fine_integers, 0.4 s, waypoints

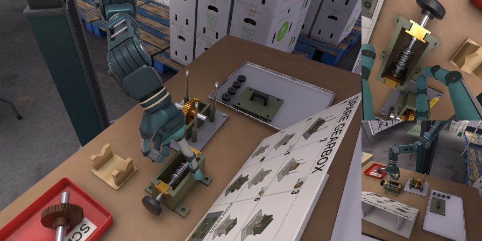R 157 -534 95, 0 0 -100, -69 73 0, 59, tips 0 -93 149, 9 5 152, -9 5 153. Base. Camera 120 -893 571, 14 69 -70, 98 -19 1
15679,-53361,9513,-11597,29183,-41,5941,0,-9289,14949,917,529,15226,-913,527,15269,0,0,0

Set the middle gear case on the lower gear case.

16153,-53635,5961,-11599,29188,-71,5946,0,-9274,14960,943,560,15231,-955,583,15266,-2,1,-3
